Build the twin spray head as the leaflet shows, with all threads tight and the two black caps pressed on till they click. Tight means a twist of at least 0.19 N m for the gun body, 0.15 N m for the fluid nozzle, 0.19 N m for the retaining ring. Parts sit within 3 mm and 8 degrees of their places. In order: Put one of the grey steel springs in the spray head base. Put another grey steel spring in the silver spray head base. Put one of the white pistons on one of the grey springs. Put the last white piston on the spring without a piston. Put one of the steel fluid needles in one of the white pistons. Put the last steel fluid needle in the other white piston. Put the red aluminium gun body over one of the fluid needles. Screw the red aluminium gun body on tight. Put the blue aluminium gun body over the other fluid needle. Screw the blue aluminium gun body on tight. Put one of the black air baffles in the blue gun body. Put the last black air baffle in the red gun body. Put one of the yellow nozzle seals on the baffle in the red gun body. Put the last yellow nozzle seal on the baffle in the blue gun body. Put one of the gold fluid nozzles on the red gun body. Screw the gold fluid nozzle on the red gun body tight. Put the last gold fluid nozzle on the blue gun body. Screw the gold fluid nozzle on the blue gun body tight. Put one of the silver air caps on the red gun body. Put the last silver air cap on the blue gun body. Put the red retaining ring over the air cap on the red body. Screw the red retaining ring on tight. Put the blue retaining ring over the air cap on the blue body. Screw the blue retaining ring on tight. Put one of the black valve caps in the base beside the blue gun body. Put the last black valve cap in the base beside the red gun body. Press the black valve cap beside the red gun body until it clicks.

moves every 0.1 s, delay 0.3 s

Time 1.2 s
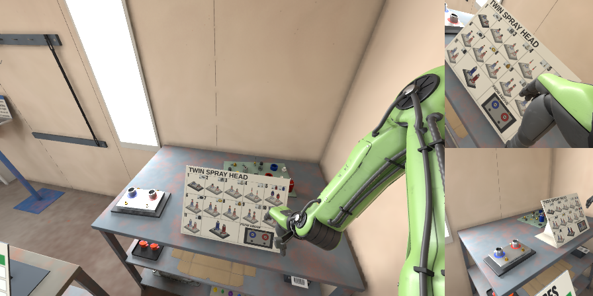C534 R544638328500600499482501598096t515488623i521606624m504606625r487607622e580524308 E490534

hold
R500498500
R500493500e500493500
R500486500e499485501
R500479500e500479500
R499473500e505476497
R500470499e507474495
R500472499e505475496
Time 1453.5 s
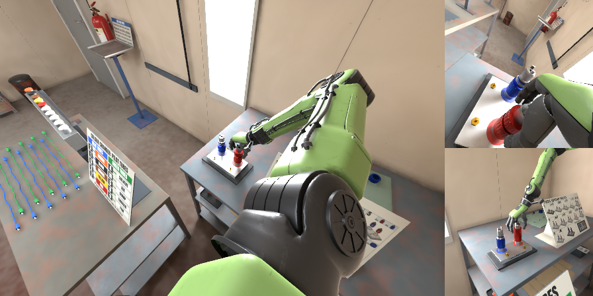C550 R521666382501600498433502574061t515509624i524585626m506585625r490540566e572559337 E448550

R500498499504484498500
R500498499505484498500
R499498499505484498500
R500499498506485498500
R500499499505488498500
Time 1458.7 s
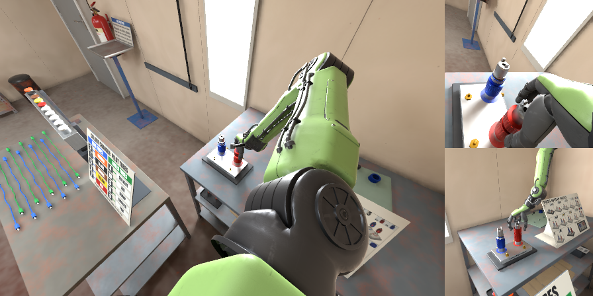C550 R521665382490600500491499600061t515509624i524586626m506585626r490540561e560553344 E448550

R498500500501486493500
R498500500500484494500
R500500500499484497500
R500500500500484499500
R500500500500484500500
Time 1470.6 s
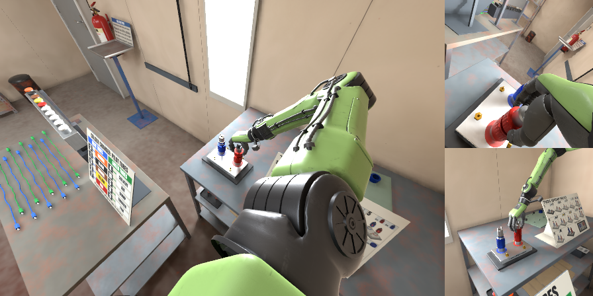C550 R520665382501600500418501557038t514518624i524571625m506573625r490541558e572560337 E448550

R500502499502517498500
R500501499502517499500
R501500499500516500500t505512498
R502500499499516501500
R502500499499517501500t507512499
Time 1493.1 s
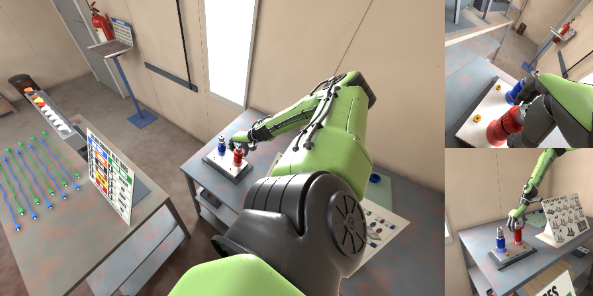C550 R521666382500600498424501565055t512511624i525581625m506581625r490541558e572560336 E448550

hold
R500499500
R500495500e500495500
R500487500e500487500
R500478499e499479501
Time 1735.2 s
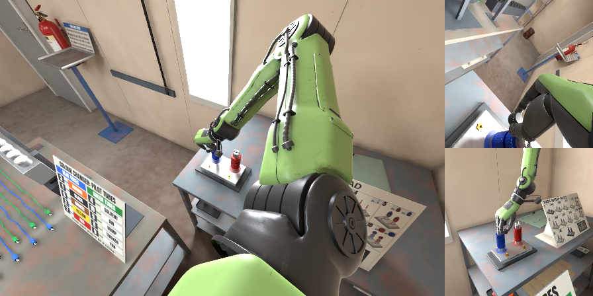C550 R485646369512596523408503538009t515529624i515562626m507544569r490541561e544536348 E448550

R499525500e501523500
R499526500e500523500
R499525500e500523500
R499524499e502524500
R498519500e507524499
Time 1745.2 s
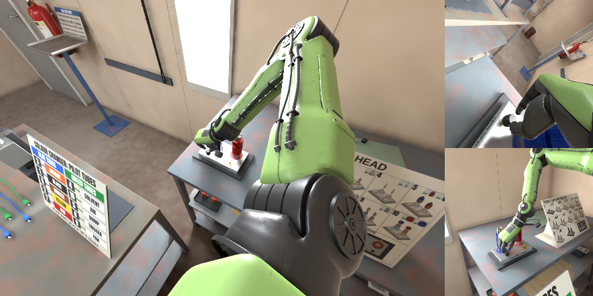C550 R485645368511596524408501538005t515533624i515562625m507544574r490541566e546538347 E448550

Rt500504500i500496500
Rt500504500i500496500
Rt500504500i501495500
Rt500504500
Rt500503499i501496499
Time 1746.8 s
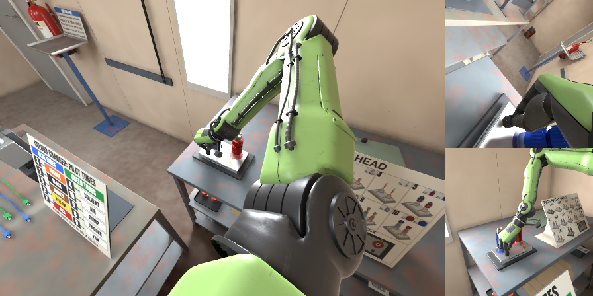C550 R485644369511596525408501538000t513542624i518552626m507544570r490541562e545537348 E448550

Ri500494498
Rm500500501
hold
R507507508
R507504508e517504498
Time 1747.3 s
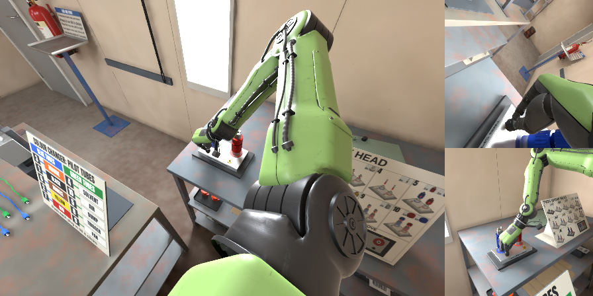C550 R483643369512596526408501538000t507540624i518549625m507544569r490541562e542536350 E448550

R506498508e517499498
R506490507e515492498
R505481505e513485498
R502473500t506508498e510480498
R500468498t506509497i501493497e509478498
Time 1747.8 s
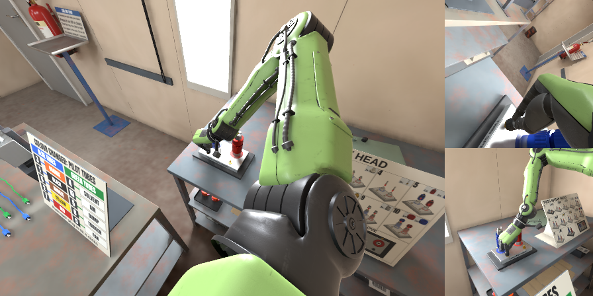C550 R484644368512596525408502538000t509541624i517548625m507544570r490541562e543536349 E448550

R500470499t506510497i501492497m500500499e506478499
R500473501t506511497i501491497r500501499e504478499
R501475501t507512496i502490496m500500499e501477500
R501473500t506502501i500503501r499500500e502477500
R501473499m500500502r500499502e502478500
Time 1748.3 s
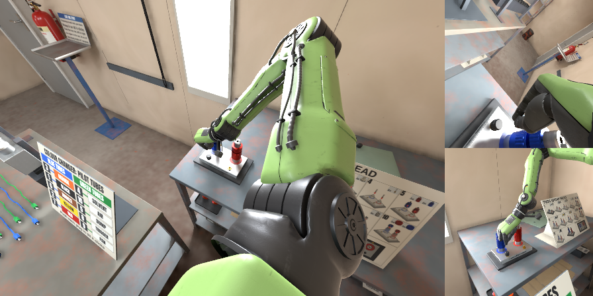C550 R485644369510596525408500538000t510542624i517548625m507544570r490541562e547537347 E448550

R501474499i499504501m500500504r500499503e501477500
R502475499t505508498i500496499r500500503e500477500
R501474500t505506498m500500501r500500501e501478500
R501474500t505502499i500501500m500500501r500500501e501477500
R501474500t506516495i502487495m500500499r501500500e501477500
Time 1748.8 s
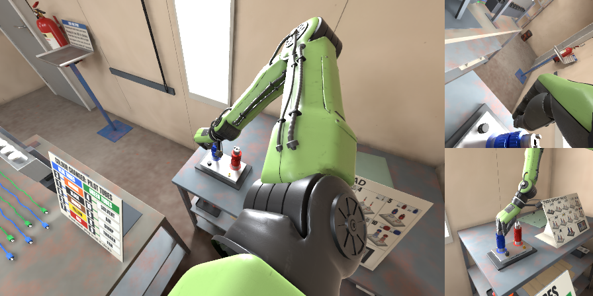C550 R485644369510596525408499538000t510541625i517550625m507544571r490540563e547538347 E448550

R502474499t507523491i504480491m500500497r500500497e501478500
R501475499t507524490i504478490e501477500
R501475500t506500501i500502501m500500497e500477500
R501474500t507499501m500500501r500500501e500477500
R501475500i499506502m500500503r500500503e500477500
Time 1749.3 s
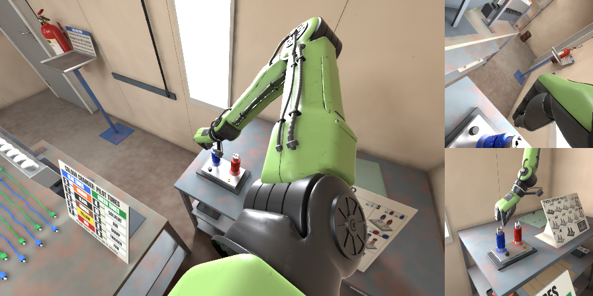C550 R485644368510596525408499538000t509544624i517548625m507544571r490541564e548538347 E448550

R501478500r500500503e497476501
R501484500m500500503r500500502e495479501
R500491500r500500502e497488501
Re499496500
hold
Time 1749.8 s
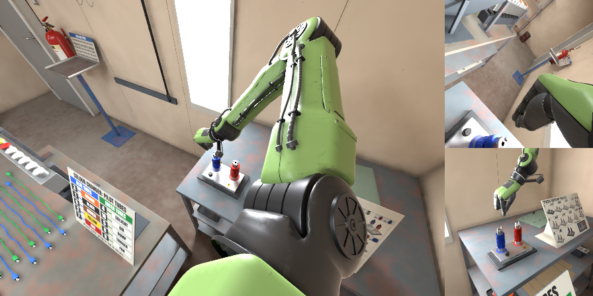C550 R485644368510596525408500538000t508543624i518548625m507544572r490541564e547538347 E448550

R500500500
hold
hold
hold
hold
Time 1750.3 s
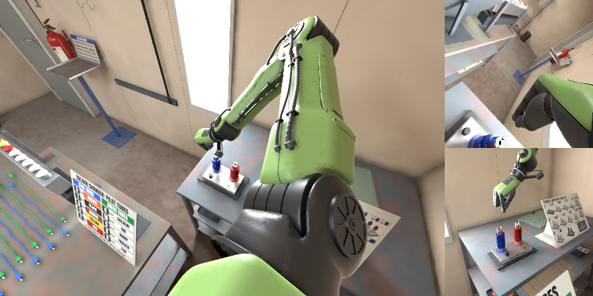C550 R485645368511596524408501538000t508543624i518548625m507544574r490541566e546538347 E448550

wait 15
R500500504
R502500510500501500500t507497501i499506502
R504501516501502499500t507488501i498514502
R505501520501503499500t507482501i498521501
R506501526501503499500t504484500i498520500
R507500530501503499500i499511498
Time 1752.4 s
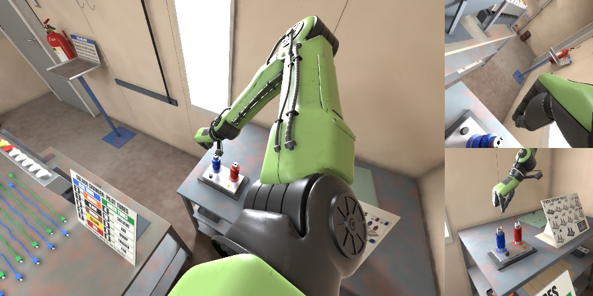C550 R485645370511596524408501539000t508543624i517548625m507544574r490541566e546538347 E448550

R508499532502504499500
R508498531502504499500
R508496531502504499500
R508495531502503499500
R508494530502503499500
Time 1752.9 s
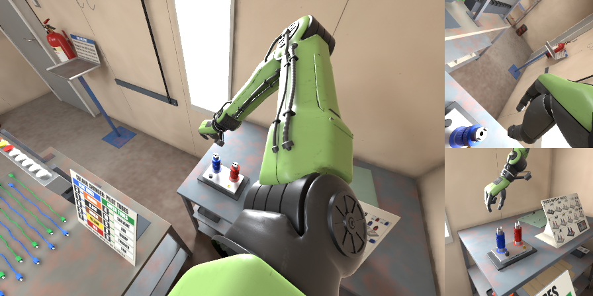C550 R489645384514596526410501544018t515524625i515570626m507544574r490541566e544538348 E448550

R508494530502504499500
R508493530502504499500
R508491529502503499500
R508490529503503499500
R508489529503504499500
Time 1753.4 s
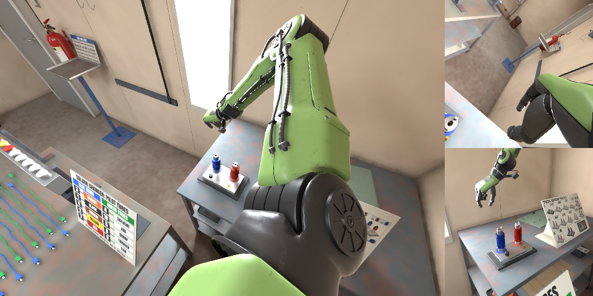C550 R493643400517595528413501549018t515524625i515570625m507544574r490541566e541537348 E448550

R507488528502504499500
R507486527502503499500
R507485527503503499500
R508484527503503499500
R508483526503503500500
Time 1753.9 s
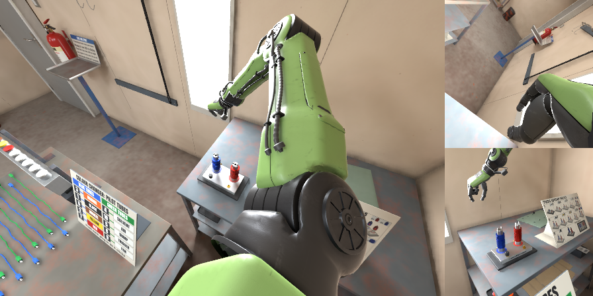C550 R497638416520593530416500555018t515524625i515570625m507544574r490541566e537537349 E448550

R508482526503503500500
R508481525503503500500
R507480524502503500500
R506481522502503500500
R505483518502503500500
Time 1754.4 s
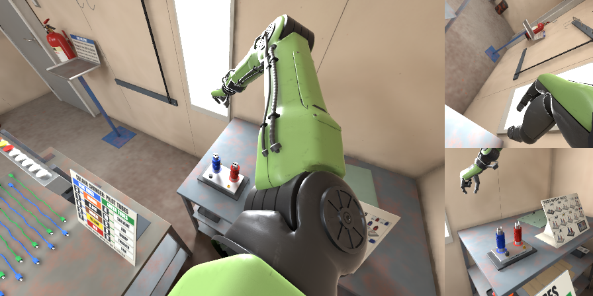C550 R502629430522592533419498559018t515524625i515570625m507544574r490541566e534538349 E448550

R503487513502502500500
R502490509502501500500
R501494505
hold
hold
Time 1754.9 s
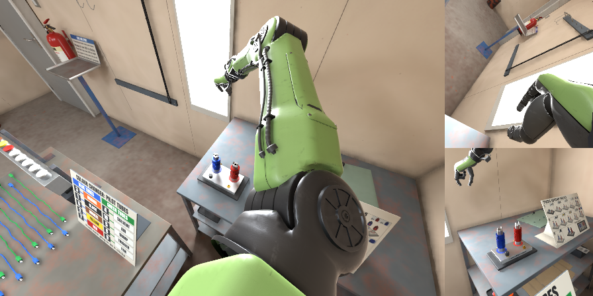C550 R505620440523591535422496563018t515524625i515570625m507544574r490541566e531538350 E448550

hold
B497500500
B487500500
B474500500
R504498497 B460500500
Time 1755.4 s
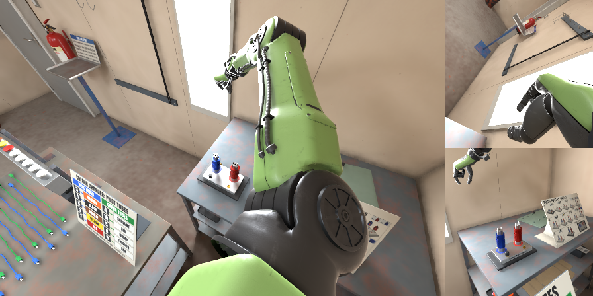C550 R505619442524590536422495563018t515524625i515570625m507544574r490541566e531538350 E448550

B449500500
B441500500
B436500500
B435500501
B438500501
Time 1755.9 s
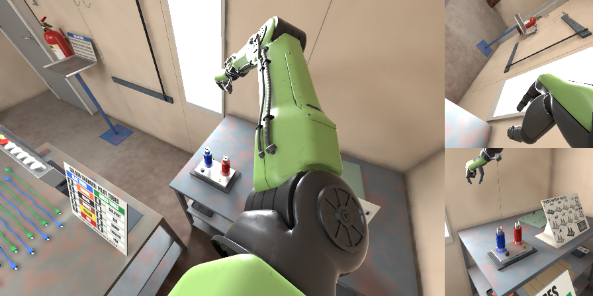C550 R505619441524590536422495563018t515524625i515570625m507544574r490541566e529538351 E448550

B444500500
B454500500
B466500500
B479500500
B492500498
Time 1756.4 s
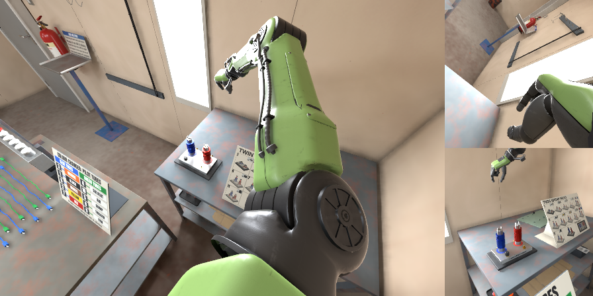C550 R505618442523590536422495563018t515524625i515570625m507544574r490541566e528538352 E448550

B500500491
B501500478
R500501501 B500500464
R505499498 B500500451
R506498498 B500500440
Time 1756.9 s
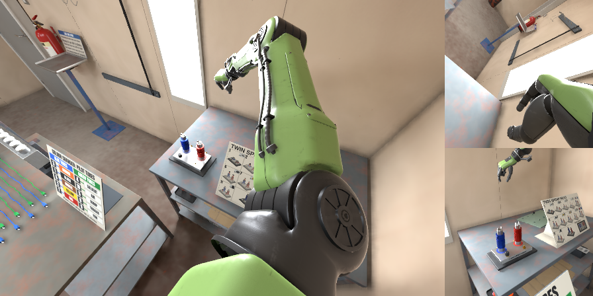C550 R505619441524590536422495563018t515524625i515570625m507544574r490541566e531538350 E448550

R504499499 B500500432
B500500427
B500500423
B500500420
R501499499 B500500421
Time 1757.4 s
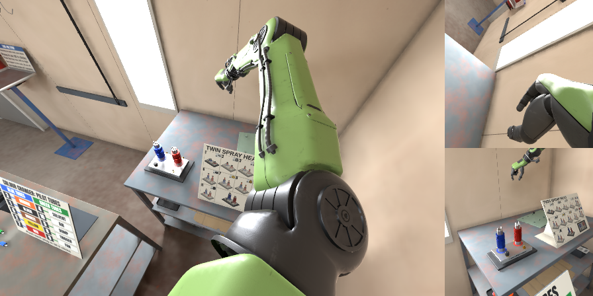C550 R506619442524590536422495563018t515524625i515570625m507544574r490541566e528538350 E448550

B500500424
B500500430
B500500437
B500500446
R497500500 B500500458
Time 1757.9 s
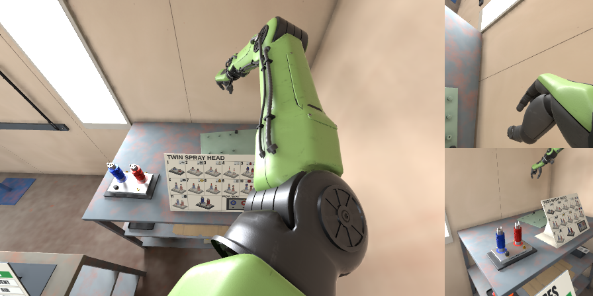C550 R506619441523590536422495563018t515524625i515570625m507544574r490541566e528538350 E448550

B500500470
R497500500 B500500484
R497500500
hold
R498500500
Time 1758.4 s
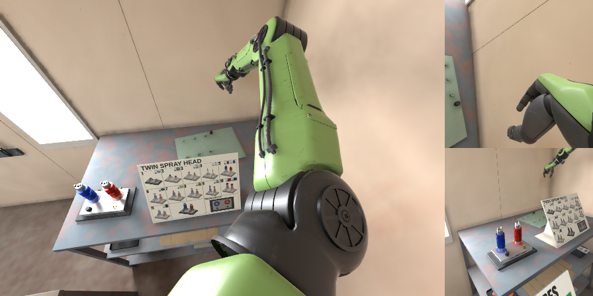C550 R505619441523590536422495563018t515524625i515570625m507544574r490541566e530538350 E448550

hold
hold
hold
B504500500
B516500501
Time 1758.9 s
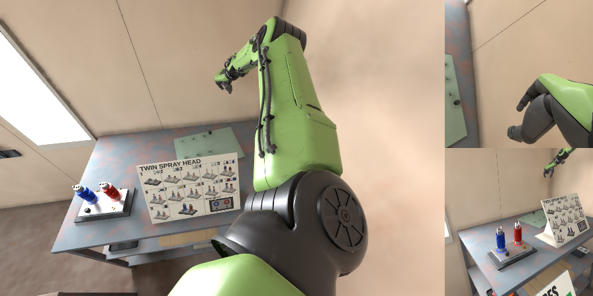C550 R505619441524590536422495563018t515524625i515570625m507544574r490541566e531538350 E448550

B533500502
R495502503 B546500504
B551500505
B547500505
B537500503
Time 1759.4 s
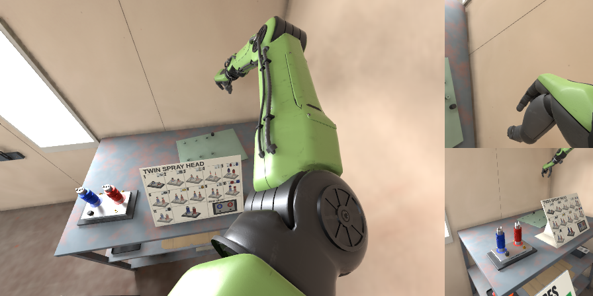C550 R504618442523590537422494563018t515524625i515570625m507544574r490541566e529538352 E448550

B520500501
hold
hold
hold
hold
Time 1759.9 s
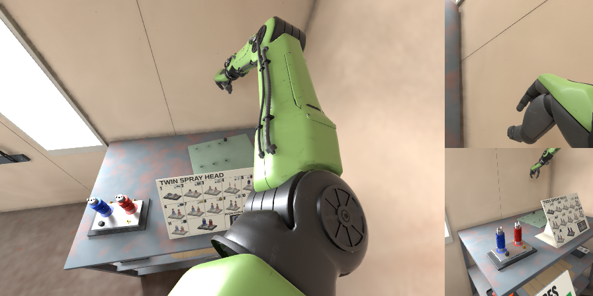C551 R505619441524590536422496563018t515524625i515570625m507544574r490541566e533538348 E448550

hold
hold
hold
hold
hold
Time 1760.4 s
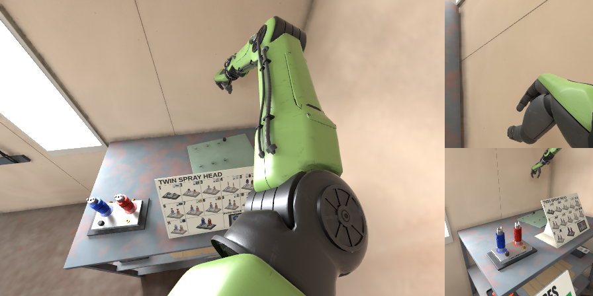C550 R505619441524590536422495563018t515524625i515570625m507544574r490541566e532538349 E448550

R499503500
R499507501e500506500
R499511500e501512500
R500514500e501516500
R501517500e500518500
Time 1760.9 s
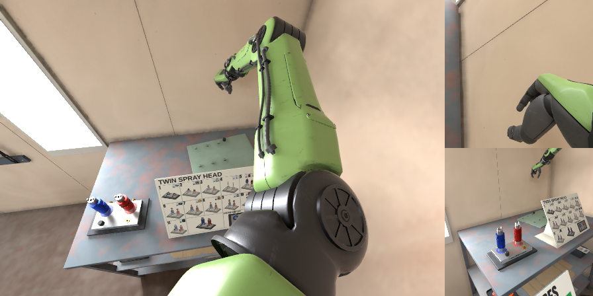C550 R505619441524590536422495563018t515524625i515570625m507544574r490541566e531538350 E448550

R500521500e499521500
R499525500e498524500
R499529500e497525501
R500529500e497525501
R500526500e498524500
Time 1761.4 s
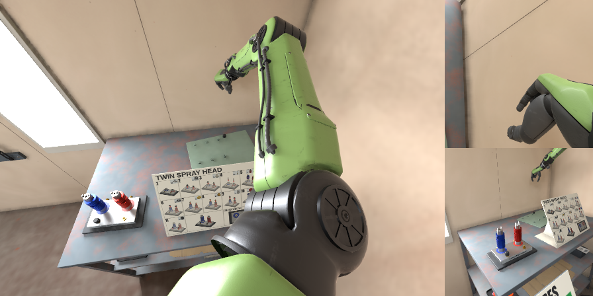C550 R505619441524590536422495563018t515524625i515570625m507544574r490541566e531537350 E448550

R500522501e500523500
R500523501e499523500
R500524501e500523500
R500524500e500523500
R500523500e500523500
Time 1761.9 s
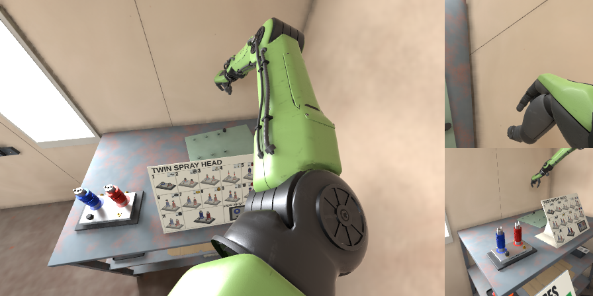C550 R505620441524590536423496563018t515524625i515570625m507544574r490541566e530537350 E448550

R500524500e500523500
R500524500e499524500
R500524501e499524500
R500525501e499524500
R500525500e499524500
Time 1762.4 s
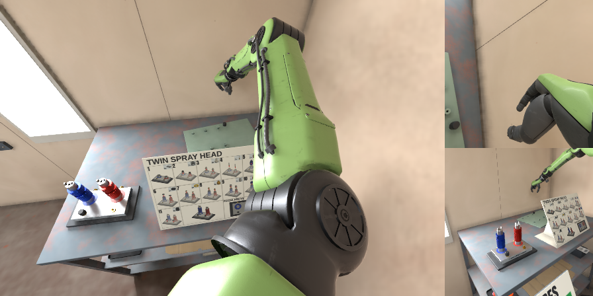C550 R505620441524590536423496563018t515524625i515570625m507544574r490541566e530537350 E448550

R500524500e499523500
R500523501e499523500
R500524501e499523500
R499524500e500523500
R499525500e499523500
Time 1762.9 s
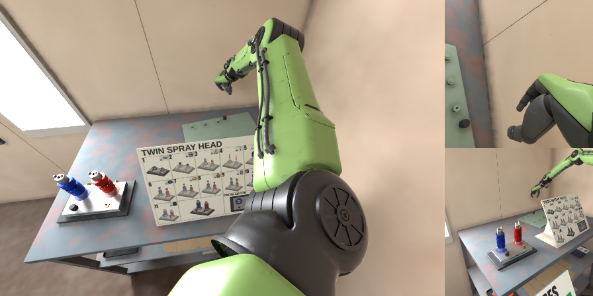C550 R505620441524590536423496563018t515524625i515570625m507544574r490541566e530537350 E448550

R500523500e500523500
R500523501e500523500
R500524501e499524500
R500525500e499524500
R500525500e500524500
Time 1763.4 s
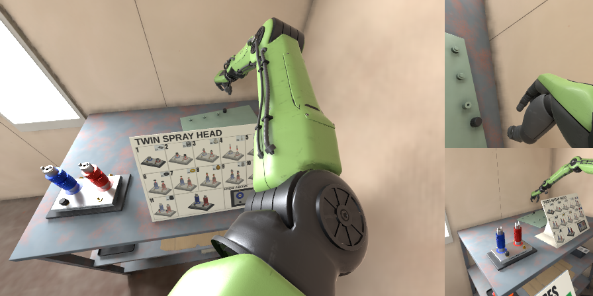C550 R505620441524590536423496563018t515524625i515570625m507544574r490541566e530537350 E448550

R500524501e500523500
R500523500e500523500
R500521500e501522500
R500518500e503521499
R500514500e501516500
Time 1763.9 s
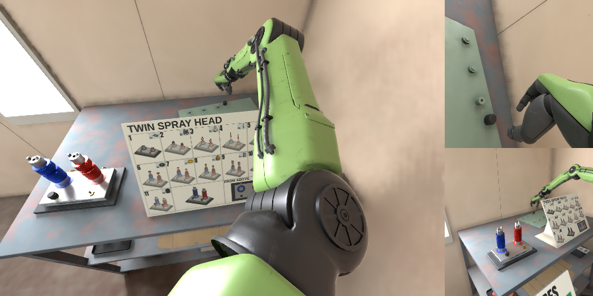C550 R505620441525590536423496563018t515524625i515570625m507544574r490541566e530537350 E448550

R500509500e500510500
R500505500e500505500
R500502499
hold
hold
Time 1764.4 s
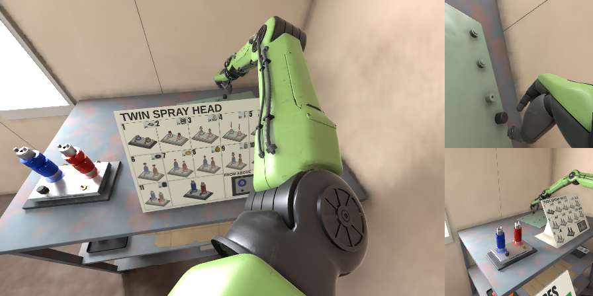C550 R505619442524590536422495563018t515524625i515570625m507544574r490541566e531538350 E448550

R497500499
R494500499
hold
hold
hold
